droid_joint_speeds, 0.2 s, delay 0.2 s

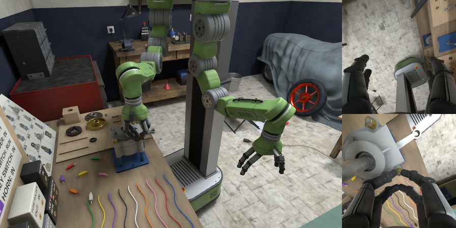R joints -48 39 28 39 130 134 36, 463 238 161, -1 0 -100, -80 60 1, 6, tips 19 -10 146, 18 11 146, -18 5 144, -18 -5 144. L joints 85 -13 43 83 60 -148 123, 114 573 70, 0 0 -100, 85 -53 0, 126, tips 18 74 147, 18 -74 147, -18 -74 147, -18 74 147. Torso joints 723. Base. Camera 693 832 645, -47 -71 -52, -83 55 -1

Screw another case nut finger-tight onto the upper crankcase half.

[0.03, -0.02, -0.09, 0.19, -0.03, 0.08, 0.88, 1.00, -0.002, 0.005, 0.000, 0.000, -0.007, -0.002, 0.000, 0.000, 0.000, 0.000, 0.005, -0.001, 0.00, 0.00, 0.00, 0.00, 0.00, 0.00, 0.00, 0.00, 0.000, 0.000, 0.000, 0.000, 0.000, 0.000, 0.000, 0.000, 0.000, 0.000, 0.000, 0.000, 0.000, 0.000, 0.000, 0.00]
